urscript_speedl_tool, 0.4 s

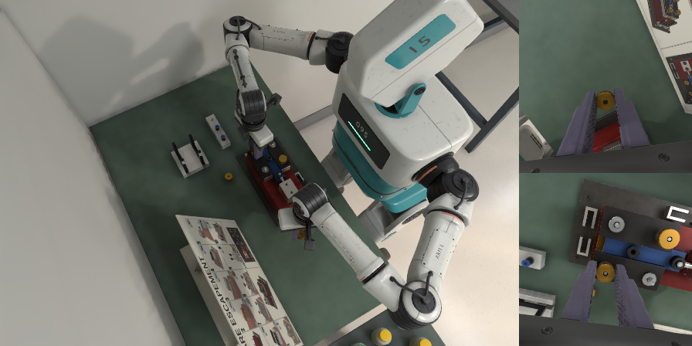R -28 1170 624, 0 100 0, 56 0 -83, 25. L 100 1140 345, 0 100 0, -99 0 -15, 25. Base. Camera 2118, -1 91 42, 100 1 0

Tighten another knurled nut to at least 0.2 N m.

speedl(in_tool([0.000, 0.000, 0.000, 0.00, 0.00, 1.92]), a=5) # right
rq_move(255) # right
speedl(in_tool([0.000, 0.000, 0.000, 0.00, 0.00, 0.00]), a=5) # left
rq_move(255) # left
set_base([0.000, 0.000, 0.000])
